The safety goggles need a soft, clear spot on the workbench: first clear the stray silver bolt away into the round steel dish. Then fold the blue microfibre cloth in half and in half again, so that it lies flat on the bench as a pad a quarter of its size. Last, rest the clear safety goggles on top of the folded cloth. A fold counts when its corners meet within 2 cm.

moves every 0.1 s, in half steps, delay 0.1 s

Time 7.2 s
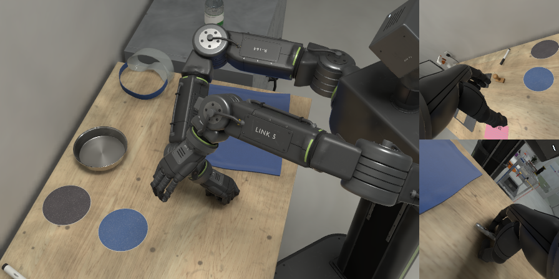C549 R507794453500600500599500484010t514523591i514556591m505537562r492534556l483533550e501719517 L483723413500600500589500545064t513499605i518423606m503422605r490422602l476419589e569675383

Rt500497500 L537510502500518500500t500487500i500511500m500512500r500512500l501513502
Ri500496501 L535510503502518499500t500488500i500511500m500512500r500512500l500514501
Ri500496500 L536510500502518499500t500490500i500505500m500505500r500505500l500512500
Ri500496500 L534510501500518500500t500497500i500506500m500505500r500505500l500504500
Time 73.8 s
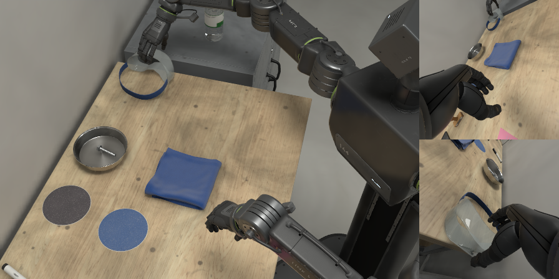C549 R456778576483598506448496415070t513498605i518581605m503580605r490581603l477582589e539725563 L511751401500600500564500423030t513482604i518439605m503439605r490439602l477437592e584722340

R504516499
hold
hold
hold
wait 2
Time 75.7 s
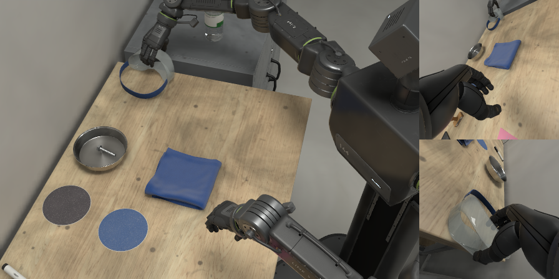C549 R456780576483598506448496415051t513506605i518569605m503570605r490573603l478570593e539725563 L511751401500600500564500423030t513482604i518439605m503439605r490439602l477437592e584722340

Rt500504500i500495500m500495500r500496500
Rt500504500i500495500m500495500r499495500
Rt500504500i500495500m500495500r499495500
Rt500499500i500501500m500495500r500500499
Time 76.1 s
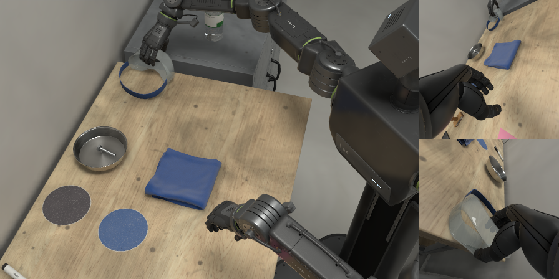C549 R456780576483598506448496415042t513509605i518563605m503564605r490569603l477575592e539725563 L511751401500600500564500423030t513482604i518439605m503439605r490439602l477437592e584722340

Ri500501500m500497500
Rt500506499i500497499m500500499r500499500
Rt500514499i500493499m500499499r500499500
Rt501518498i500491499m500497499r500498500
Rt500516498m500496499r500498500
R503482498t500510499i500493499
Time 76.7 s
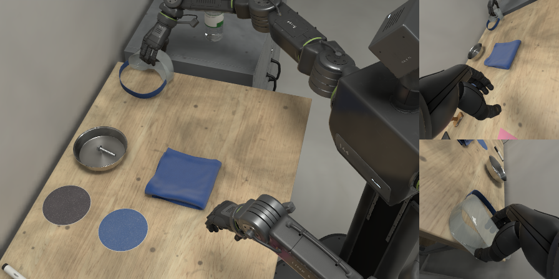C549 R456780576483598506448496415039t513511605i518562605m503563605r490568602l477575592e539725563 L511751401500600500564500423030t513482604i518439605m503439605r490439602l477437592e584722340

R503458498
R505424491500498500500
R508398478500496500500t500511499
R517402451500490500500t500513498
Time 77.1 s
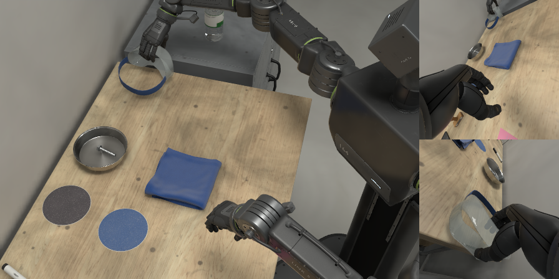C549 R456772575483598506449496414039t513510605i518562605m503562605r490567602l477575592e541724565 L511751401500600500564500423030t513482604i518439605m503439605r490439602l477437592e584722340

R526432416500484500500t500514498i500492498m500496499
R534466384500478500500t500516498i499491498m500495499r500498500
R537486369498474501500e538512513
R538494364497472500500
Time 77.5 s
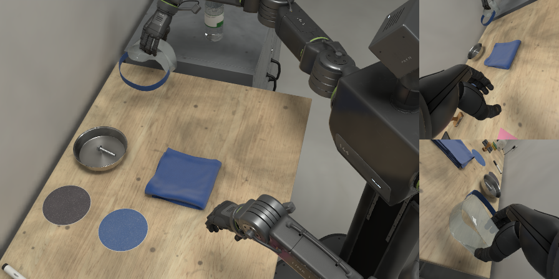C549 R460761560483598505457497410039t513510604i517561605m503562605r489567602l477575592e549724568 L511751401500600500564500423030t513482604i518439605m503439605r490439602l477437592e584722340

R538498364497472500500r500497499
R538498364499472498500
R541498364497472500500
R541498364497472500500
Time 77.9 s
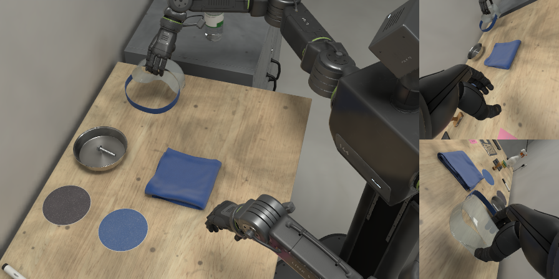C549 R466761537482598503472497404038t513510604i517561605m503562605r489566602l477575592e551725568 L511751401500600500564500423030t513482604i518439605m503439605r490439602l477437592e584722340

R541498364497472500500
R538498364497472500500
R538498364499472498500
R538498364499472498500
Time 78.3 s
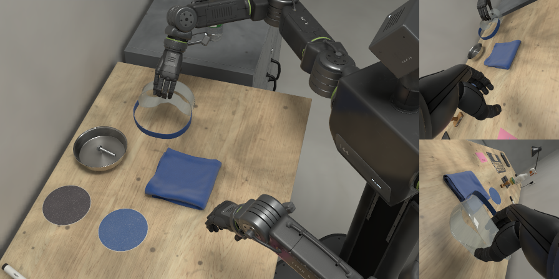C549 R473760514482598499488497401038t513510604i517561605m503562605r489566602l477575592e547724567 L511751401500600500564500423030t513482604i518439605m503439605r490439602l477437592e584722340

R539498362497472500500
R539500362497472500500
R539500362497474500500
R534516384499478498500
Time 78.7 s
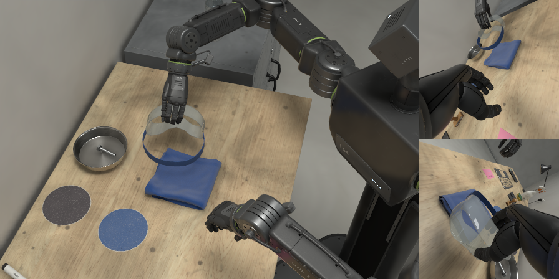C549 R478760493482598497503497400038t513510604i517561605m503562605r489566602l477575592e540723564 L511751401500600500564500423030t513482604i518439605m503439605r490439602l477437592e584722340

R525544422499484498500
R516554459
R509540483497496500500
hold
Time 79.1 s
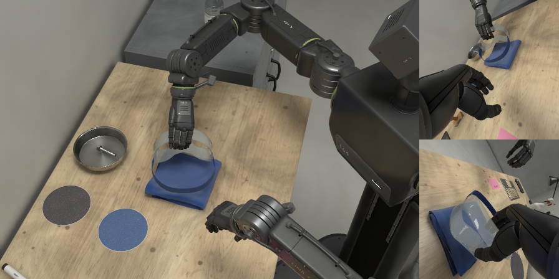C549 R482767477483598495513497401038t513510604i517561605m503562605r489566602l477575592e531722559 L511751401500600500564500423030t513482604i518439605m503439605r490439602l477437592e584722340

R504502499
hold
hold
R502512499
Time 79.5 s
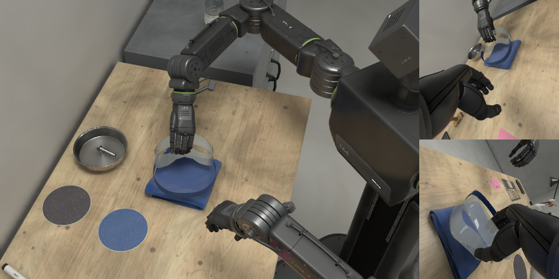C549 R482768477483598494514496401038t513510604i517561605m503562605r489566602l477575592e531723559 L511751401500600500564500423030t513482604i518439605m503439605r490439602l477437592e584722340

R502526499
R502536499
R504534499t499516498i501491499r500498500
R504524499
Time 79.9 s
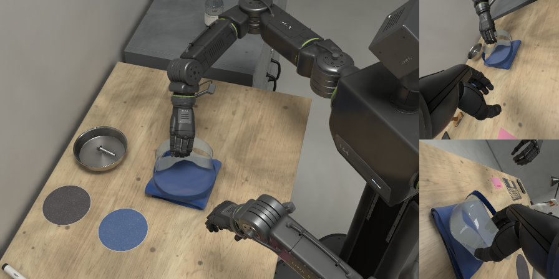C549 R482773477483598494514496401038t513510604i517561605m503562605r489566602l477575592e531723558 L511751401500600500564500423030t513482604i518439605m503439605r490439602l477437592e584722340

hold
hold
hold
hold
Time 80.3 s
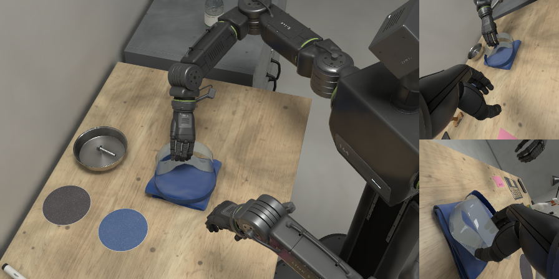C549 R482775477483598494514496401039t512510605i518561606m503562605r489567602l477575592e531723558 L511751401500600500564500423030t513482604i518439605m503439605r490439602l477437592e584722340

hold
R503498500
hold
R503500500
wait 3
Rt500512499i500494499m500497500r500499500
Rt500504500i500498500m500499500
Rt500499500i500501500m500501500r500501500
Rt500499500i500501500r500502500l500501499
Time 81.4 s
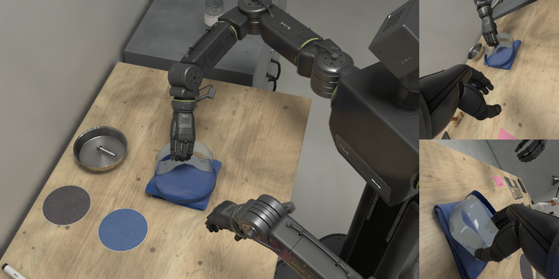C549 R482776477483598494514496401040t513509605i518562606m503562606r489567602l477575592e531723559 L511751401500600500564500423030t513482604i518439605m503439605r490439602l477437592e584722340

Rt500499500i500502500m500502500r500503500l500502499
Rt500498500i500502500m500503500r500503500l500503499
Rt500495500i500507500m500508500r500506500l500507498
Rt500490500i500514500m500513500r500510500l499510496
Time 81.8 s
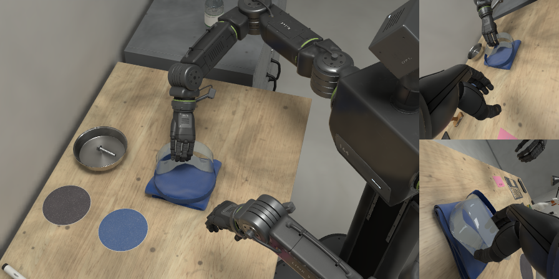C549 R482776477483598494514496401044t513507605i518564606m503564605r489570602l477575592e531723559 L511751401500600500564500423030t513482604i518439605m503439605r490439602l477437592e584722340

Rt500492500m500512500l499509496
Rt500497500r500504500l500506497
R503492500l500501499
R503458500l500498501
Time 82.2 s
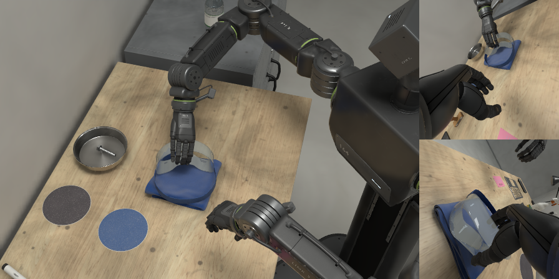C549 R482776477483598494514496401065t513499605i518577606m503577606r489579602l476584588e531723558 L511751401500600500564500423030t513482604i518439605m503439605r490439602l477437592e584722340

R501422502t500501500l500497502
R492398509500506500500
R479396522500512500500l500496502
R456414542500520500500l500497501
